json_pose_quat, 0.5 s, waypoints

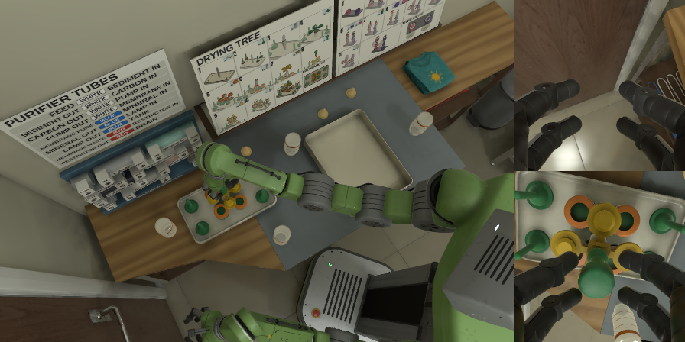R 660 -124 225, 0 0 -100, -48 -88 0, 33, tips 19 -25 147, 18 25 147, -18 25 147, -18 -25 146. L 587 310 183, 58 29 -77, 44 -90 0, 32, tips 18 24 147, 18 -24 147, -18 -24 146, -18 24 146. Base. Camera 430 169 1397, 12 -31 -95, -94 -34 -1
{"right": {"position": [0.660, -0.124, 0.225], "rotation": [0.000, -0.969, 0.247, -0.001], "gripper": 0.033, "thumb": [0.019, -0.025, 0.147], "index": [0.018, 0.025, 0.147], "middle": [-0.018, 0.025, 0.147], "ring": [-0.018, -0.025, 0.146]}, "left": {"position": [0.587, 0.310, 0.183], "rotation": [0.079, -0.915, -0.212, -0.333], "gripper": 0.032, "thumb": [0.018, 0.024, 0.147], "index": [0.018, -0.024, 0.147], "middle": [-0.018, -0.024, 0.146], "ring": [-0.018, 0.024, 0.146]}, "base": [0.000, 0.000, 0.000]}

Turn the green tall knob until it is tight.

{"right": {"position": [0.661, -0.124, 0.226], "rotation": [0.000, -0.966, 0.260, -0.001], "gripper": 0.019, "thumb": [0.019, -0.017, 0.147], "index": [0.018, 0.017, 0.147], "middle": [-0.018, 0.017, 0.147], "ring": [-0.018, -0.017, 0.147]}, "left": {"gripper": 0.033, "index": [0.018, -0.025, 0.147]}}
